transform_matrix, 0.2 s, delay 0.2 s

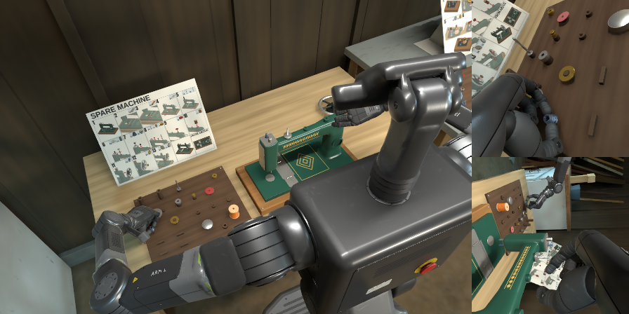R 399 -212 281, 66 32 -68, -27 95 18, 10, tips 15 29 124, 15 64 125, 6 43 75, -10 40 66, -22 39 59. L 443 448 16, 2 -2 -100, -71 71 -3, 4, tips 17 -33 106, 18 -60 107, 6 -45 64, -10 -42 57, -22 -41 52. Base. Camera -245 318 1036, 64 -18 -75, -36 -93 -8
right matrix: -0.702 -0.270 0.659 0.399 -0.063 0.945 0.320 -0.212 -0.709 0.184 -0.681 0.281; gripper: 0.010; thumb: 0.015 0.029 0.124; index: 0.015 0.064 0.125; middle: 0.006 0.043 0.075; ring: -0.010 0.040 0.066; little: -0.022 0.039 0.059
left matrix: -0.708 -0.705 0.023 0.443 -0.706 0.708 -0.024 0.448 0.000 -0.033 -0.999 0.016; gripper: 0.004; thumb: 0.017 -0.033 0.106; index: 0.018 -0.060 0.107; middle: 0.006 -0.045 0.064; ring: -0.010 -0.042 0.057; little: -0.022 -0.041 0.052
base: 0.000 0.000 0.000

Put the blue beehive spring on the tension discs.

right matrix: -0.702 -0.270 0.659 0.399 -0.062 0.945 0.321 -0.212 -0.709 0.184 -0.681 0.281; thumb: 0.015 0.030 0.124; index: 0.015 0.065 0.126; ring: -0.010 0.040 0.065
left matrix: -0.705 -0.709 0.023 0.443 -0.709 0.705 -0.026 0.443 0.002 -0.034 -0.999 0.026; gripper: 0.000; thumb: 0.017 -0.036 0.104; index: 0.019 -0.057 0.105; ring: -0.010 -0.042 0.058; little: -0.021 -0.041 0.052
